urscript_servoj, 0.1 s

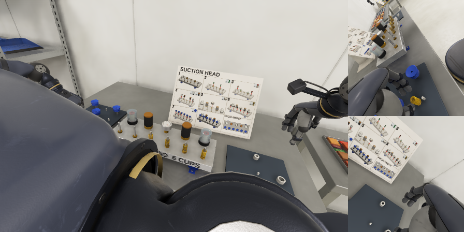R joints 124 89 -115 112 78 -65 26, 490 -443 206, 0 0 -100, 100 -2 0, 52, tips 15 13 124, 24 80 126, 6 80 126, -10 40 66, -21 39 60. L joints 87 81 -104 99 125 -60 -77, 432 363 57, 0 0 -100, -15 99 0, 24, tips 15 -28 124, 24 -66 125, 6 -66 125, -10 -40 66, -22 -39 60. Torso joints 706. Base. Camera 20 -189 489, 81 21 -55, 30 -95 8
servoj([2.1673, 1.5543, -2.0041, 1.9467, 1.3663, -1.1297, 0.4607]) # right
rq_move(118) # right
set_thumb([0.015, 0.013, 0.124]) # right
set_index([0.024, 0.080, 0.126]) # right
set_middle([0.006, 0.080, 0.126]) # right
set_ring([-0.010, 0.040, 0.066]) # right
set_little([-0.021, 0.039, 0.060]) # right
servoj([1.5246, 1.4064, -1.8131, 1.7306, 2.1736, -1.0524, -1.3502]) # left
rq_move(192) # left
set_thumb([0.015, -0.028, 0.124]) # left
set_index([0.024, -0.066, 0.125]) # left
set_middle([0.006, -0.066, 0.125]) # left
set_ring([-0.010, -0.040, 0.066]) # left
set_little([-0.022, -0.039, 0.060]) # left
set_torso([0.706])
set_base([0.000, 0.000, 0.0000])

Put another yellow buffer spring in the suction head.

servoj([2.1671, 1.5540, -2.0041, 1.9456, 1.3669, -1.1295, 0.4601]) # right
set_index([0.024, 0.079, 0.126]) # right
set_middle([0.006, 0.079, 0.126]) # right
set_little([-0.022, 0.039, 0.059]) # right
servoj([1.5162, 1.4016, -1.8146, 1.7282, 2.1732, -1.0431, -1.3532]) # left
set_index([0.023, -0.067, 0.125]) # left
set_base([0.000, 0.000, 0.0004])
